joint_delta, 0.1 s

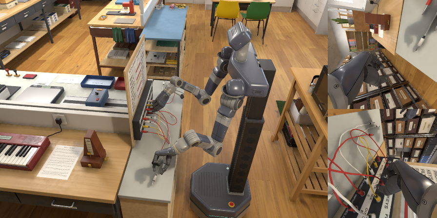R joints -11 29 -16 99 23 -72 -72, 543 40 173, 71 -1 -70, 2 100 0, 13, tips 15 27 124, 15 67 125, 6 43 74, -10 39 65, -22 39 59. L joints 53 29 -1 103 25 -81 -80, 445 563 189, 26 66 -71, -93 36 -1, 13, tips 15 -27 125, 16 -67 125, 6 -44 74, -10 -40 66, -21 -39 60. Torso joints 664. Base. Camera 316 1390 1222, 9 -79 -61, -99 -11 -1

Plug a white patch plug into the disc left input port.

R499497500546480459533500t500500500i500499500m500500500r500501501l500500500 L500500500500500500500501i500500500m500500500r500500500l500500500 B500500500
